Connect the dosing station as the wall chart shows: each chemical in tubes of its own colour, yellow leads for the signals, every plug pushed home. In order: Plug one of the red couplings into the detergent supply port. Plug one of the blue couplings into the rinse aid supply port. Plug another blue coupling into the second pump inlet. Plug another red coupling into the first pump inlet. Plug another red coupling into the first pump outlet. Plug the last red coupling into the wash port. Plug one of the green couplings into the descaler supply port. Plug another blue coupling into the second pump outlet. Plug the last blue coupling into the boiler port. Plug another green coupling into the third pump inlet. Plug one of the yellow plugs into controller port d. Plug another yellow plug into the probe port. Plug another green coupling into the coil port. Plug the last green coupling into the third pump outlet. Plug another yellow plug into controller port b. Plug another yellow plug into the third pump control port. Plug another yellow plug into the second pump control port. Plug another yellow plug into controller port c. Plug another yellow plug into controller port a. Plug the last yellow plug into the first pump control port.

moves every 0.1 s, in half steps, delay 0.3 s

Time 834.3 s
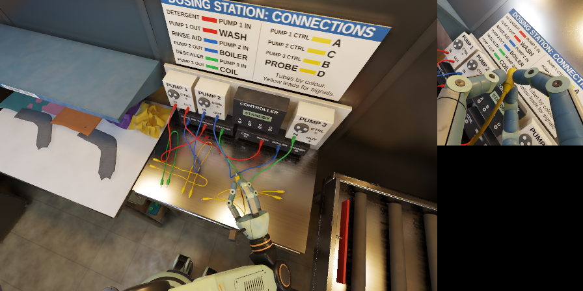C561 R514645297472474592591464518009t500486646i511506645m490507646e467607226

R541440495518536502500
R541436493518536500500
R545432492516534499500
R549428490516534499500
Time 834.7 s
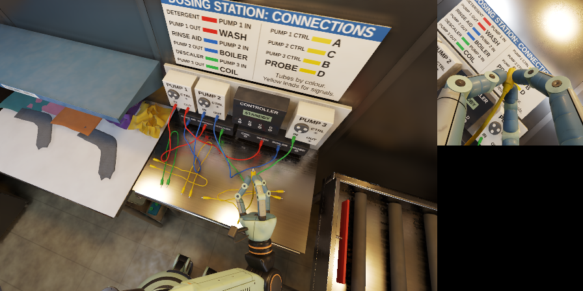C561 R523633295497462593593465489009t500486646i511506645m490507646e457604224

R555428491514534499500
R557434491512532497500
R553438490510528497500
R547450492508522499500
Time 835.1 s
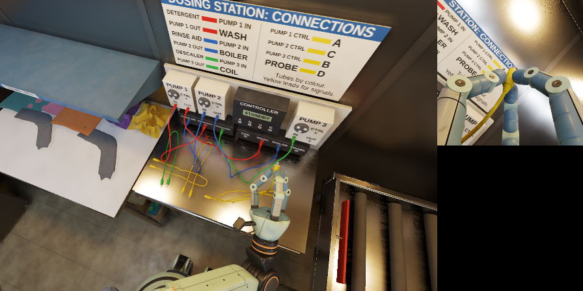C561 R534617293519451585586467462009t500486646i511505645m490507646e450604222

R537460493504514498500
R527470494502510498500
R516482497i495497497m504497498
R506494501t500503499i496498498m502498499
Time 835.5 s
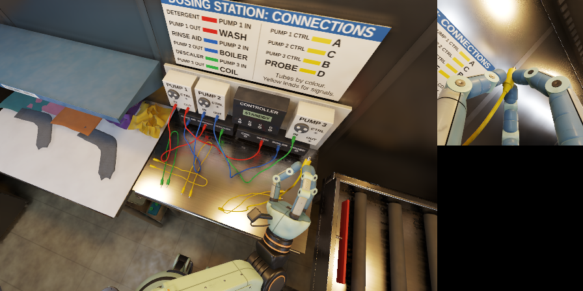C561 R545604291533445577577469445009t500486646i510505645m490507646e448604221

R502498500502502500500
R500500500m503498498
Rt500504498
hold
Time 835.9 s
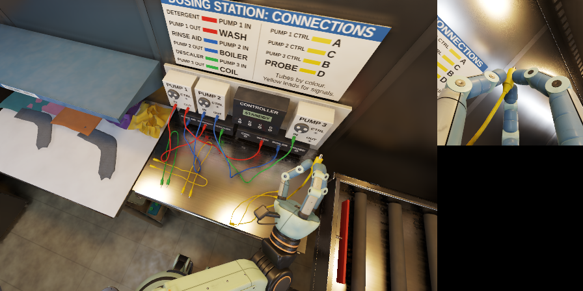C561 R549601290535444575575469442009t500486646i510506645m489507646e448604221

hold
hold
hold
hold
